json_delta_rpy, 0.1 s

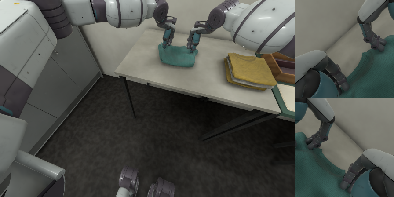R 962 -70 35, 1 1 -100, 94 35 2, 25, tips 21 35 153, 29 80 155, 6 80 154. L 964 98 34, 0 0 -100, -94 33 0, 25, tips 21 -35 153, 30 -81 155, 6 -80 154. Base. Head 17 57. Camera 246 21 411, 52 16 -84, 29 -96 0

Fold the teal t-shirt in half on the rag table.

{"right": {"position": {"x": 0.0, "y": 0.1, "z": -0.7}, "grip": 0.20}, "left": {"position": {"x": 0.1, "y": 0.1, "z": -0.9}}}
